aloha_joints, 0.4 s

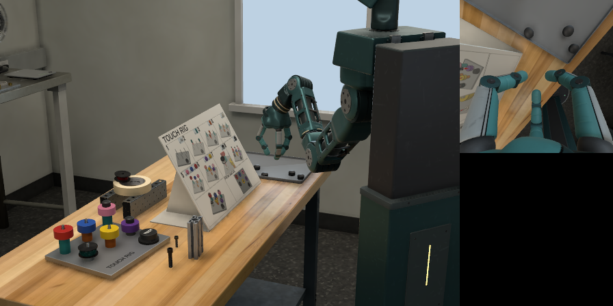R joints 11 43 92 32 -103 143, 605 -46 118, 6 0 -100, -75 -66 -4, 36, tips 0 -26 152, 23 13 152, -23 13 152. Torso joints 576. Base. Camera -1172 963 780, 86 -41 -31, -43 -90 -1
[0.199, 0.748, 1.613, 0.559, -1.790, 2.494, 0.24, 0.000, -0.026, 0.152, 0.023, 0.013, 0.152, -0.023, 0.013, 0.152, 0.576, 0.000, 0.000, 0.000]

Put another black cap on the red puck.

[0.319, 0.912, 1.143, 0.544, -1.583, 2.345, 0.24, 0.000, -0.026, 0.152, 0.023, 0.013, 0.152, -0.023, 0.014, 0.152, 0.576, 0.000, 0.000, 0.000]
